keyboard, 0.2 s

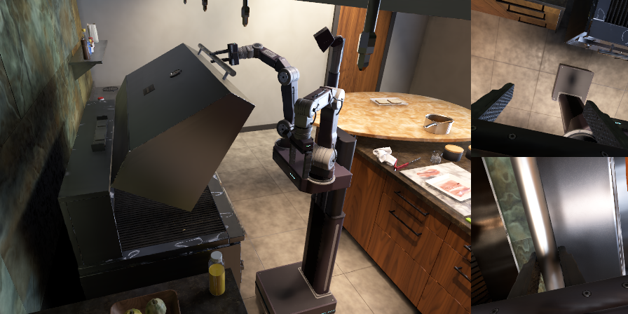R -124 368 1837, -95 10 -29, 9 100 3, 29. L 264 675 1165, 0 100 0, -29 0 96, 110. Camera 2082, 0 47 88, 100 -1 0

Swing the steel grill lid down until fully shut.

R> d14 f25 w4 j1 x4
